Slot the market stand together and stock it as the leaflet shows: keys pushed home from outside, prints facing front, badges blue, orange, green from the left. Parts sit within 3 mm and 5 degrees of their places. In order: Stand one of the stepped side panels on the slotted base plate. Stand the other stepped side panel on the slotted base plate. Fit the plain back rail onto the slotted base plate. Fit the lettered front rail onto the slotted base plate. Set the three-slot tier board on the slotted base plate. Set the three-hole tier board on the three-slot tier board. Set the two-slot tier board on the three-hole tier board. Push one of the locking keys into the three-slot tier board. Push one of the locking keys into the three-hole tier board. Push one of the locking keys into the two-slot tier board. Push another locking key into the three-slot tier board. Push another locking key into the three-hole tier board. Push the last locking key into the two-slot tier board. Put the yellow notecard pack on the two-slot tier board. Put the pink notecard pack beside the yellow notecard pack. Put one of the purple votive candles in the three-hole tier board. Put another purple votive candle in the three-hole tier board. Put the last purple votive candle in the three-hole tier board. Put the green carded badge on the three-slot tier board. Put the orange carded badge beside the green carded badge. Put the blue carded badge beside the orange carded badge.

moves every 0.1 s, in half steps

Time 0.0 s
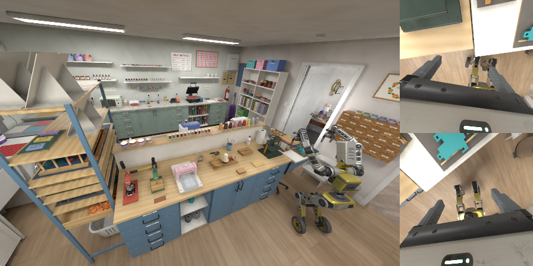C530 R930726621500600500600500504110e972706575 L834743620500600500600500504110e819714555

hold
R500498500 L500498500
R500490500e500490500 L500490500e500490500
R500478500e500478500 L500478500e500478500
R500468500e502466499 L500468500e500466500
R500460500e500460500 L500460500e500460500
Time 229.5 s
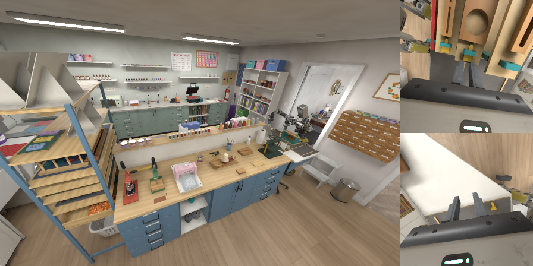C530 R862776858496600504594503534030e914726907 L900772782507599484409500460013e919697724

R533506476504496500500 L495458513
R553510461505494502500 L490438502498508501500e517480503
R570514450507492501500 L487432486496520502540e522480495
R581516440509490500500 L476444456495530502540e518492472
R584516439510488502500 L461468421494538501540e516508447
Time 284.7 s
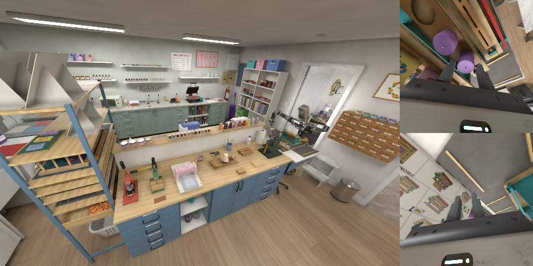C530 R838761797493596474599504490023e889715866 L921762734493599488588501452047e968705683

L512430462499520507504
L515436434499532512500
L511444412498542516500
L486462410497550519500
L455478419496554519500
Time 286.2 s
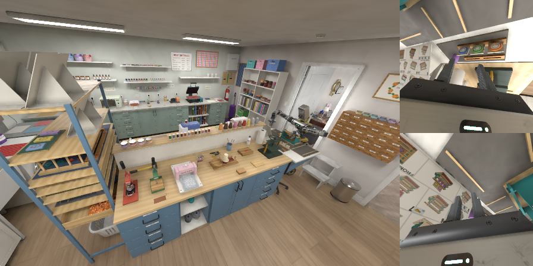C530 R838761797493596475599505490023e889715866 L867760700452585522479514403051e963724675

L394554527498548521500e415524525
L399558538497546519500
L403560547497546519500
L407562552497544519500
L413560551498540516500
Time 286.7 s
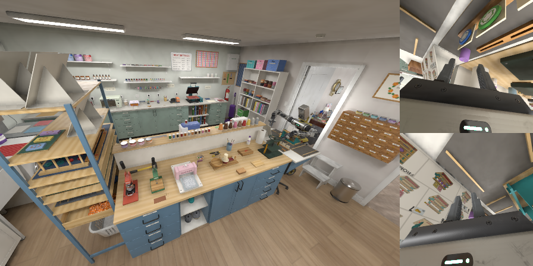C530 R838761797493596475599505490023e889715866 L840775709453577542439505421051e939733685

L423556549499536513500
L446550541500522509500
L468540532500508504500
L486522517
hold
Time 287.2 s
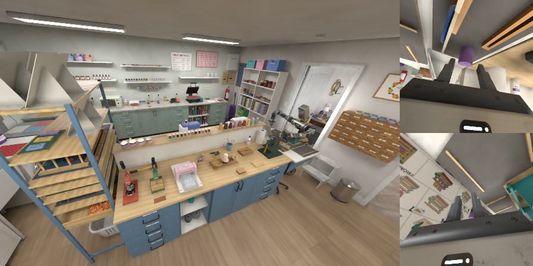C530 R838761797493596475599504490023e889715866 L828786718456574550425500433051e924743698

hold
L500502500
L498504501
L492512508
L486522517499500503500
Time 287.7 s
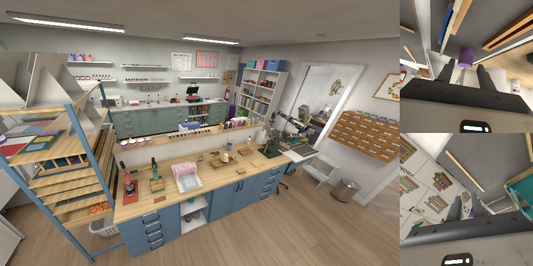C530 R838761797493596475599504490023e889715866 L827788720455574550425500433051e923743699

L483528521
L482528519
L484526518
L487522515
L491514509
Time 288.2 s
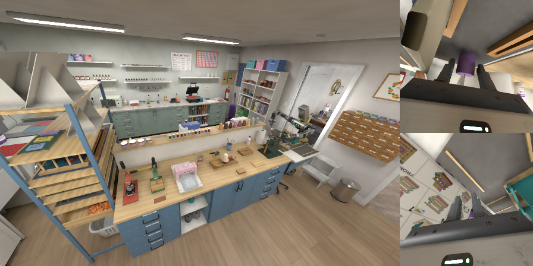C530 R838761797493596475599504490023e889715866 L823795724455574550426499433051e919747705

L495506504
hold
hold
L500500500500500500460
L500500500500500500460
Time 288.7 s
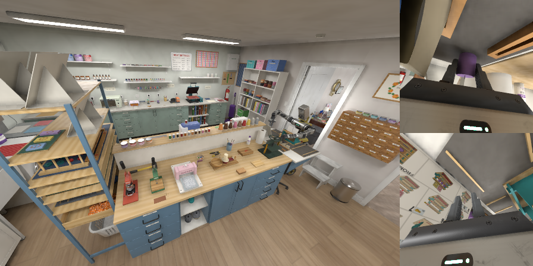C530 R838761797493596474599504490023e889715866 L822795725455574550426499433039e919748706

L500500500500500500461
hold
L500490500
L500474500
L500464500
L502468499
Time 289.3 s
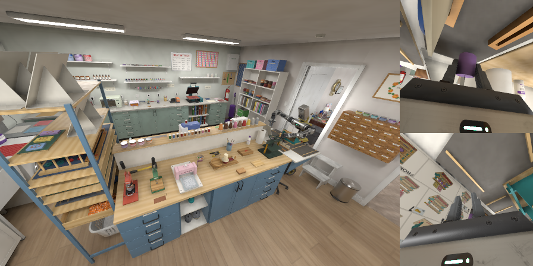C530 R838761797493596474599504490023e889715866 L822790725455574550425499433038e919746706

L502478499
L500490500
hold
hold
hold
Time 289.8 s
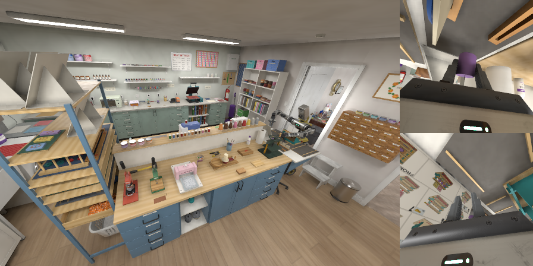C530 R838761797493596474599504490023e889715866 L822788725455574550426499433038e919744705

L505482517500486500500
L511464535500474500500
L518446551500464500500e537430460
L521438563500456500500e530402484
L527434571502452499500e525384511
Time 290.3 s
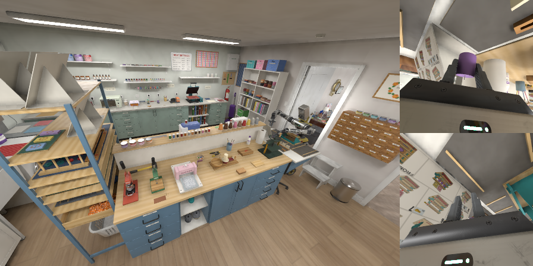C530 R838761797493596475599504490023e889715866 L826775737442574533449498414038e926729698

L529434570502450499500
L531434569501450497500
L536438567501448497500
L546442565502446499500
L564448561502442499500e526424578
